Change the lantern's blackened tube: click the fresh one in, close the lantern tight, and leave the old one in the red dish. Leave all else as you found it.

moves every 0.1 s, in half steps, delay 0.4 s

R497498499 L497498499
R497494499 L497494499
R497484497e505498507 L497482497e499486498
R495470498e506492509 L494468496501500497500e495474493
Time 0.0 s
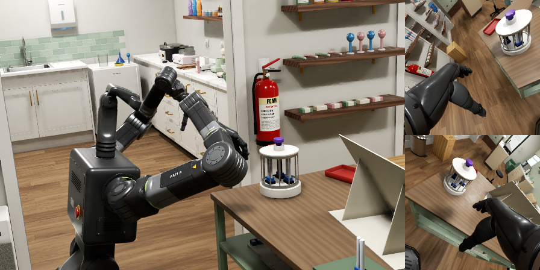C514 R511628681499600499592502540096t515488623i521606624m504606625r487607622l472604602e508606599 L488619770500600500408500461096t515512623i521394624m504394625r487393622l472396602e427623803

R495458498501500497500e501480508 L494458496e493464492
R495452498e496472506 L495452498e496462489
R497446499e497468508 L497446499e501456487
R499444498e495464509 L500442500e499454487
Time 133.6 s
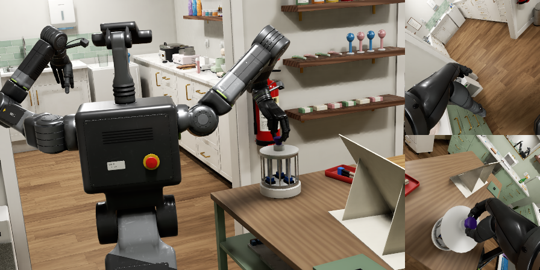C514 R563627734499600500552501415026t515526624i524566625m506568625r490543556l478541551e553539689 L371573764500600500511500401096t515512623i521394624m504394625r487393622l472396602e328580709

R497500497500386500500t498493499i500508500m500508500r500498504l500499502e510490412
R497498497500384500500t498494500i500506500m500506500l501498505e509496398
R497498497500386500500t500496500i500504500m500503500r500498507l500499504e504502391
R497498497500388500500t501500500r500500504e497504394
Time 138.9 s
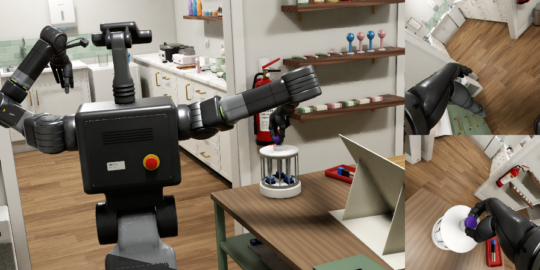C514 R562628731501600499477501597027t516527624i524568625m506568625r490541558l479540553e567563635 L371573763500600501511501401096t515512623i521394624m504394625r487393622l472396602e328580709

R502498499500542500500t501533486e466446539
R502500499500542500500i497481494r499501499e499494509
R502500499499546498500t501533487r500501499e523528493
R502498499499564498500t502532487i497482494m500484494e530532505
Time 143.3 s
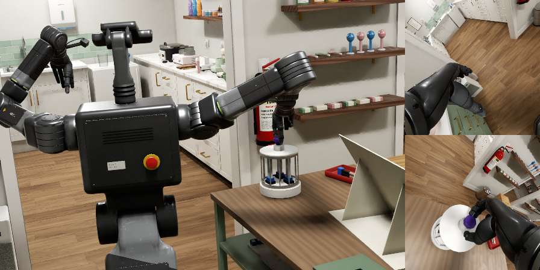C514 R563628731501600500492500600044t515517624i524576625m506577625r490541565l479540559e562553635 L372573763500600501511501401096t515512623i521394624m504394625r487393622l472396602e328580709

R498498501499390498500
R498500501499388498500
R498500501497388499500
R498498501497388499500
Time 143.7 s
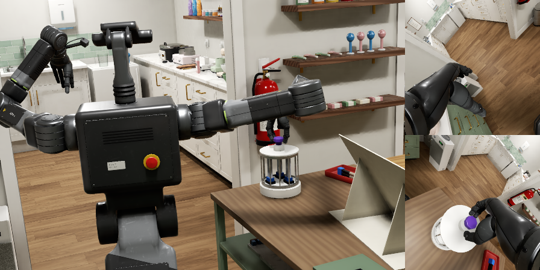C514 R563628731501600501433500574044t515517624i524576625m506577625r490541565l479540559e571573638 L371573763500600501511501401096t515512623i521394624m504394625r487393622l472396602e328580709

R500498500499390498500
R500500500499420498500
R499500498497466497500
hold
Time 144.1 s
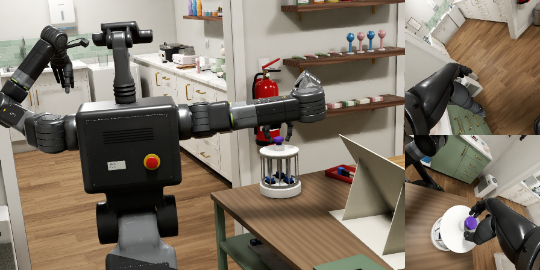C514 R564628732500600502400500491044t515517624i524576625m506577625r490541565l479540559e576584664 L372573763500600501511501401096t515512623i521394624m504394625r487393622l472396602e328580709

hold
hold
hold
R498498501500502500500t500504500i500496500m500496500
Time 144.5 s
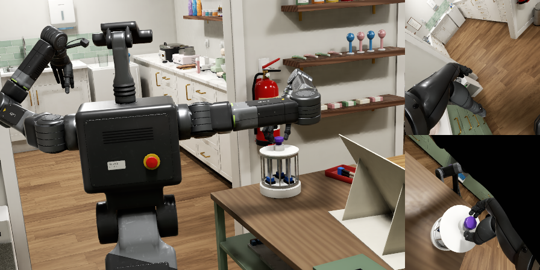C514 R564628733500600501410500456044t515517624i524576625m506577625r490541565l479540559e576587672 L371574764500600500511500401096t515512623i521394624m504394625r487393622l472396602e328580709

R497498499500508500500t500509500i500490500m500491500
R497498499500524500500t500511500i500488500m500488500
R499498498502544499500t500501500i500499500m500498500l500499500
R499498498502558499500t501510498i499496499m500496498r500500499
R499498498500570500500t503526492i498488496m500489495r500500497l500500498
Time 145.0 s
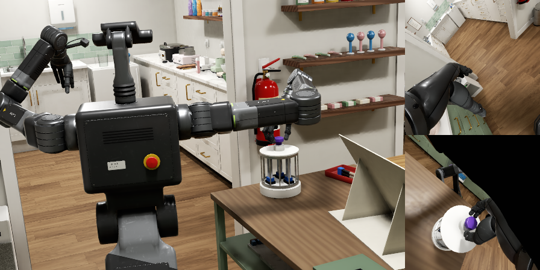C514 R564628732500600501410500457042t515518624i524575625m506576625r490541565l479540559e576588673 L371573763500600500511500401096t515512623i521394624m504394625r487393622l472396602e328580709

R500498500500588500500t505538484i497480493m499481492l501501497
R498498501500604500500m499481492r500500497
R498498501502612499500t505538483i497477492m499478491r500500497l501501498
R498498501502614499500l500500498
